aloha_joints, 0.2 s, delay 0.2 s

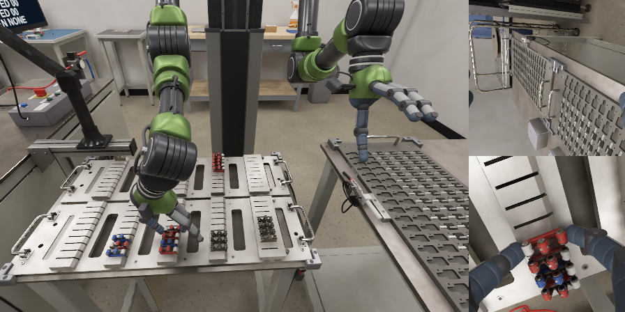R joints -6 40 39 -29 -92 -69, 660 -195 44, 0 14 -99, 23 96 14, 59, tips 0 -27 145, 12 24 150, -12 74 147. L joints 0 14 114 0 -106 0, 671 221 303, 88 0 -47, -47 0 -88, 126, tips 0 75 145, 12 -74 147, -12 -74 147. Torso joints 694. Base. Camera 987 -71 512, -79 6 -61, 6 100 2
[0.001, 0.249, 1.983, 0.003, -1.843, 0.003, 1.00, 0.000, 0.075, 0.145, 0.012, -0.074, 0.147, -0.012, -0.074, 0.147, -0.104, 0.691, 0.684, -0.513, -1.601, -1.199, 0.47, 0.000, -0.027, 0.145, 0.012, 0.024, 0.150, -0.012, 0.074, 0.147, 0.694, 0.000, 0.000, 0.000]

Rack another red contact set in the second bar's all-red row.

[0.001, 0.249, 1.983, 0.003, -1.843, 0.003, 1.00, 0.000, 0.075, 0.145, 0.012, -0.074, 0.147, -0.012, -0.074, 0.147, -0.104, 0.669, 0.770, -0.515, -1.657, -1.230, 0.35, 0.000, -0.024, 0.144, 0.012, 0.020, 0.149, -0.012, 0.074, 0.147, 0.694, 0.000, 0.000, 0.000]
